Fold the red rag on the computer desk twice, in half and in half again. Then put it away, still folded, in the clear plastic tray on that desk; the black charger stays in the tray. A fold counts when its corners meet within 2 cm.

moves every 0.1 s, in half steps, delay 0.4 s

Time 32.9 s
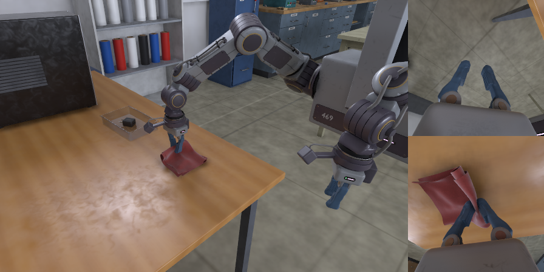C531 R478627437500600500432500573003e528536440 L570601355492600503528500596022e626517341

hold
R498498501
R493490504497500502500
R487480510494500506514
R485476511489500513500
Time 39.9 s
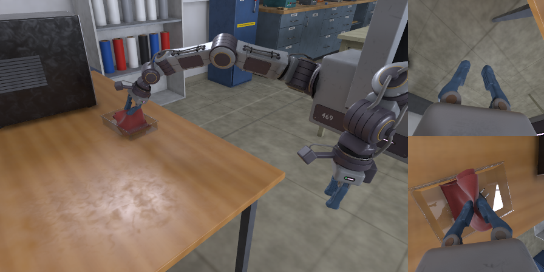C531 R428616484444583507440454566003e517554468 L570601355492600503528500596022e626517341

hold
hold
hold
hold
hold
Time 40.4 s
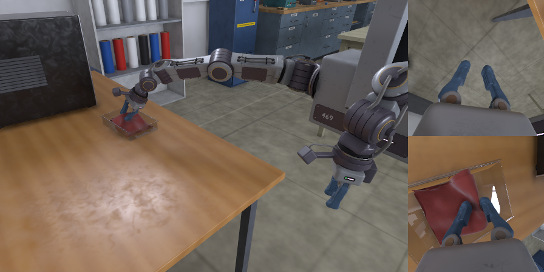C531 R424620488442581509442451565025e516564472 L569601355492600503528500596022e626517341

hold
R501490502
R498470504
R502444499
R510424490499500498524
R536424475498500492500
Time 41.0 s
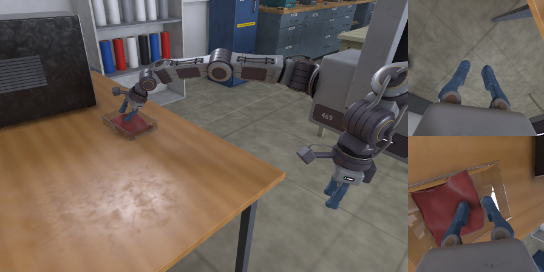C531 R424620488442581509442451565026e516564472 L569601355492600503528500596022e626517341

R562432464496500481500
R589446454494500473500
R605460449492500466500
R613470444491500461500
R618476441491500457500
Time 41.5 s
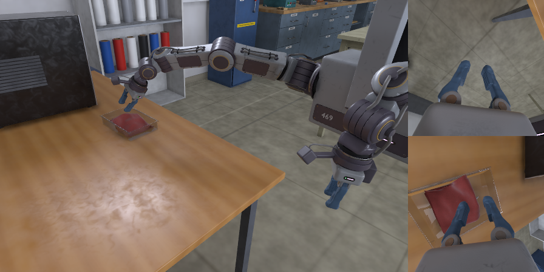C531 R430606484446584507439455565035e518550468 L569601355492600503528500596022e626517341

R619478438490500455500
R614480441489500458500
R582486458492500470500
R547492478
hold
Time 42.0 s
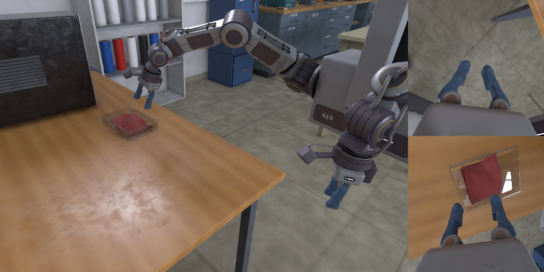C531 R453600473470595502430476568050e527531459 L569601355492600503528500596022e626517341

hold
hold
hold
R484508500492524502460
R466516501486548508460
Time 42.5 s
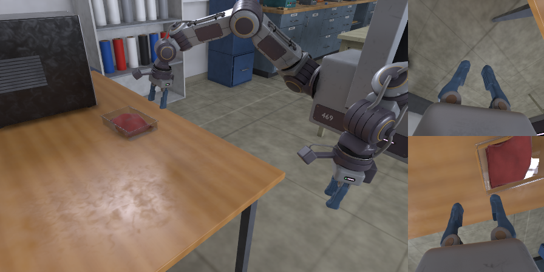C531 R461598469479598499428485568050e531526457 L569601355492600503528500596022e626517341

R454524504479568512460
R449524504477574513460
R450526506473576513461
R449524504473576513500
R449524504470576512500
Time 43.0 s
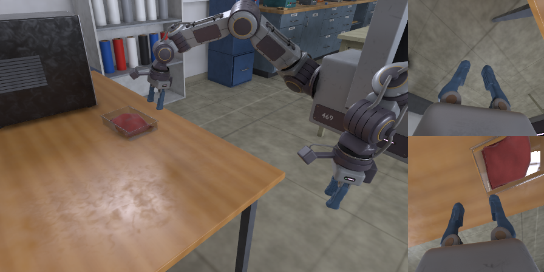C531 R457600469476597498444488582039e529528459 L569601355492600503528500596022e626517341

R449524504470574512500
R447526505468574512500
R447528505466574513500
R447528505463574512500
R449532504463572512500
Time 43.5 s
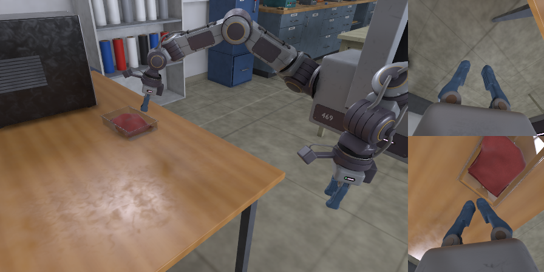C531 R446606469466594495495504600000e525534465 L569601355492600503528500596022e626517341

R451540503464566509500
R455546503466560508500
R466552501473542506500
R478554499484526505500
R487556498
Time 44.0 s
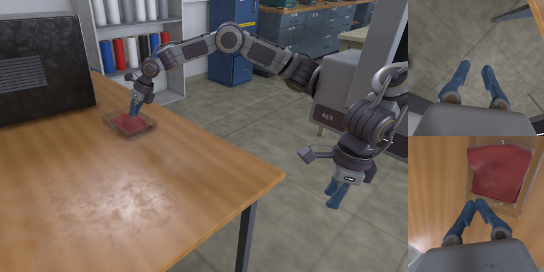C531 R435613470456589491547531583000e520544470 L569601355492600503528500596022e626517341

R494556497
R496546498
R499534498
R501522502
R502516503
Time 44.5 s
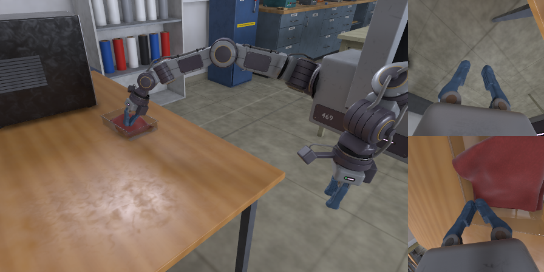C531 R431623470452587490558539571000e517556471 L569601355492600503528500596022e626517341

R506508506
R507504508
R506502506
hold
hold
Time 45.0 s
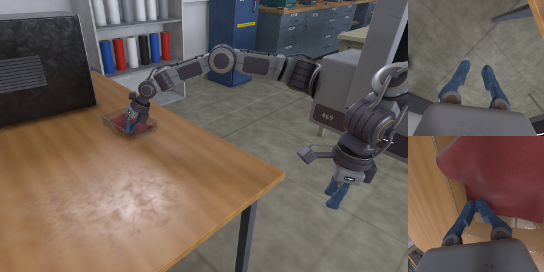C531 R431628470452587490558540571000e516559471 L569601355492600503528500596022e626517341

hold
R504478502
R507456505
R511436503502500499500
R517428502501500495540
R536428491505500488540
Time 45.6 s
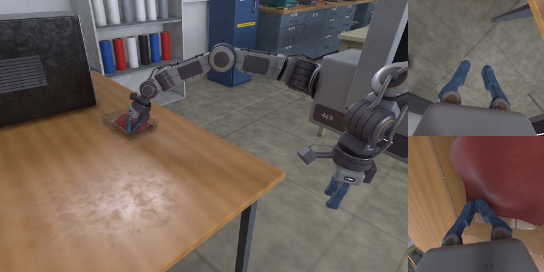C531 R432628471452587490558540571000e517557472 L569601355492600503528500596022e626517341

R556428481507500480540
R579430473509500472540
R592432468511502466540
R599432464511502463535
R596436463511502463500
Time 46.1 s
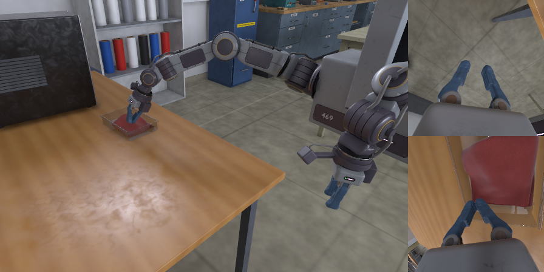C531 R436615471455589491559537572003e521544472 L569601355492600503528500596022e626517341

R570454473509502472500
hold
hold
hold
R502500499
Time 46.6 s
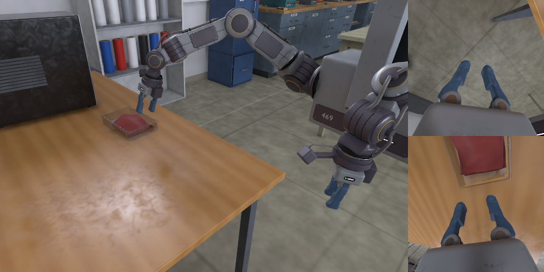C531 R455601463477597499566517573050e530528466 L570601355492600503528500596022e626517341

hold
R491508508504500500522
R469522522515500503500
R448536537524502505500
R436544546531502505500
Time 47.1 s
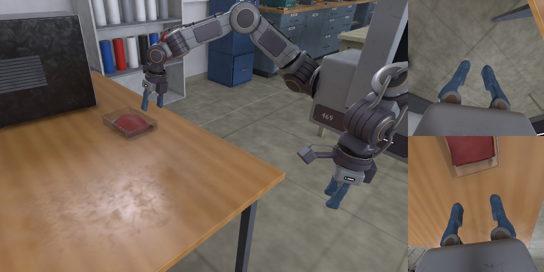C531 R457600463480598500567514573050e530527465 L570601355492600503528500596022e626517341

R435546547532504507500
R438548545532502507500
R444548539527502507500
R453550534523502508500
R463552524517502506500
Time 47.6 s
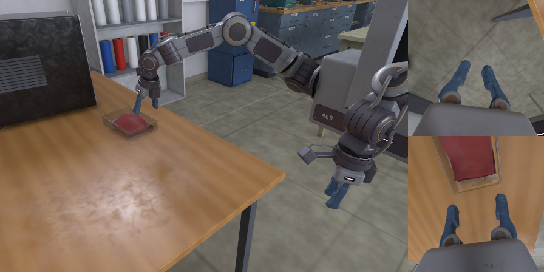C531 R446607471478596517568502574072e523538460 L569601355492600502528500596022e626517341

R475552512
R486552504
R493552500
R495548499
R495542496
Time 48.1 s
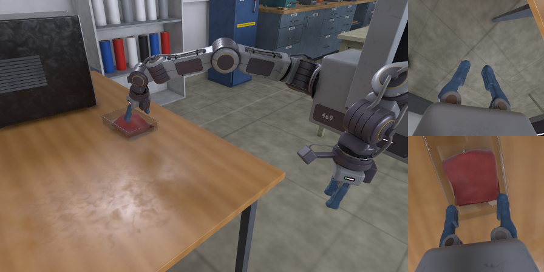C531 R438618476475592530569495573072e516556457 L569601355492600502528500596022e626517341

R495534496
R494526494
R495520496
R496516498
R498510501
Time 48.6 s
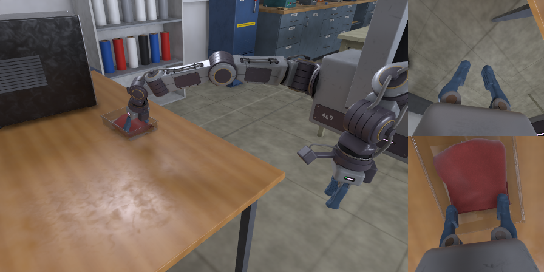C531 R437626475475592530569495573072e515564457 L569601355492600503528500596022e626517341

R501508502
R504506502
R505506501502500499500
hold
hold
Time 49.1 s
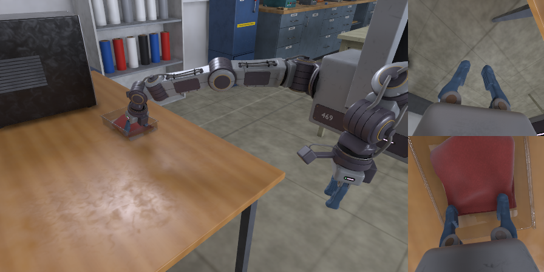C531 R436628475474592530569495573072e515567458 L569601355492600503528500596022e626517341

hold
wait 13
R506484503
R508460507
R510440506
R512428500497500499500
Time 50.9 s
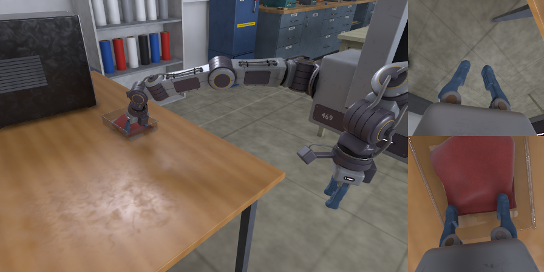C531 R437628475474592530569496573072e515566458 L569601355492600503528500596022e626517341

R524426489491498496500
R542424476481498495500
R561426462473498493500
R573428451465498492500
R582430441463496491500e560386528
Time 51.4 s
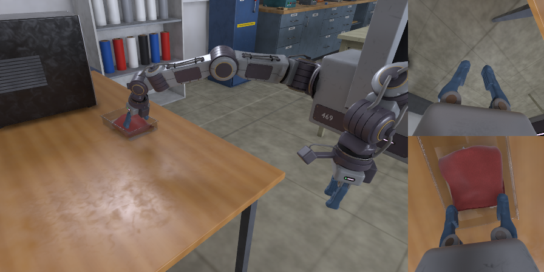C531 R440616475475593527568497573072e517555457 L569601355492600503528500596022e626517341

R582434441463496491500
R561452458473496493500
R535474477483498494500
R513490490
hold
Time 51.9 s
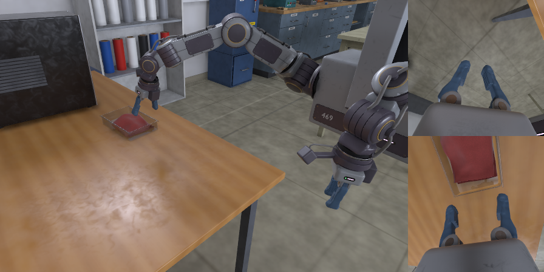C531 R454602465478597505566511574072e527531462 L569601355492600503528500596022e626517341

hold
hold
hold
hold
hold
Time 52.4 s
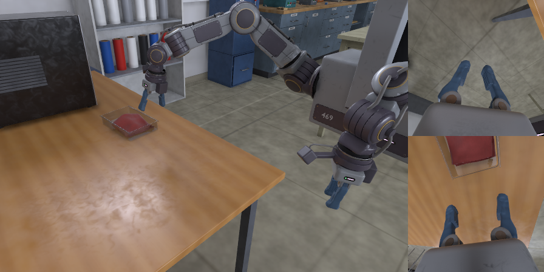C531 R457600463480598499566514574072e530527464 L569601355492600503528500596022e626517341

hold
hold
hold
hold
hold
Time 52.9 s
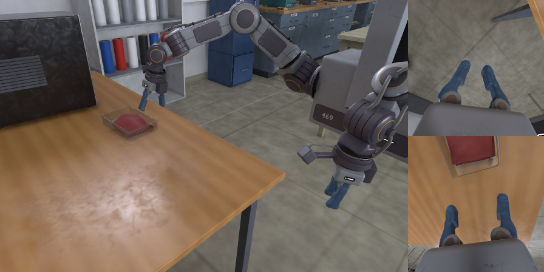C531 R457600463480598499566514574072e530527464 L569601355492600503528500596022e626517341

hold
hold
hold
hold
hold
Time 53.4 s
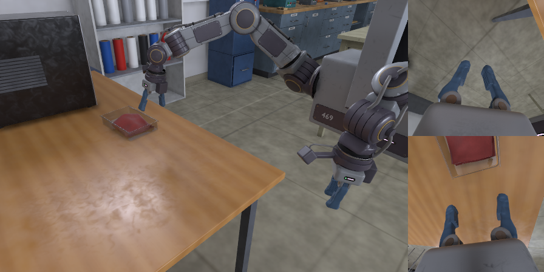C531 R457600463480598499566514574072e530527464 L569601355492600503528500596022e626517341

done
